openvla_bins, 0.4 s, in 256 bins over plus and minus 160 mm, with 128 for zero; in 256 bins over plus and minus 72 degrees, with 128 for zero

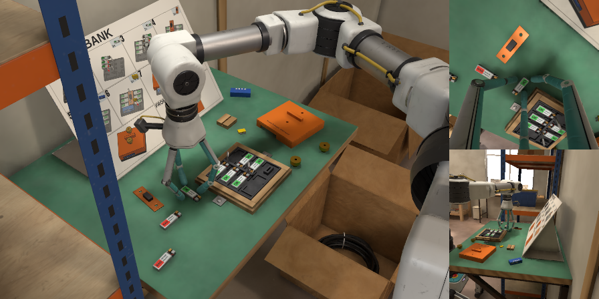R -78 84 993, 1 75 66, 56 -55 62, 35, tips 0 -24 199, 21 12 199, -20 12 199. Camera 1582, -1 -75 -66

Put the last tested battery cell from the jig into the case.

131 129 125 128 134 134 51 128 128 128 128 128 128 128 128 128
